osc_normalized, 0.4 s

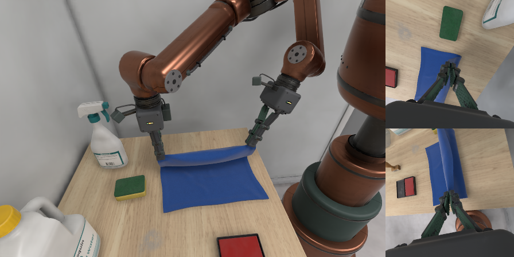R 301 338 1032, 18 47 -87, 77 -62 -17, 3. L 495 558 1028, 0 0 -100, 75 -66 0, 3. Camera 122 797 1459, 54 -57 -62, -75 -65 -5

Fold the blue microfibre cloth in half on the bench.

[-0.175, 0.161, -0.191, 0.040, 0.060, 0.021, 1.00, -0.170, 0.150, -0.186, 0.000, 0.000, 0.000, 1.00]
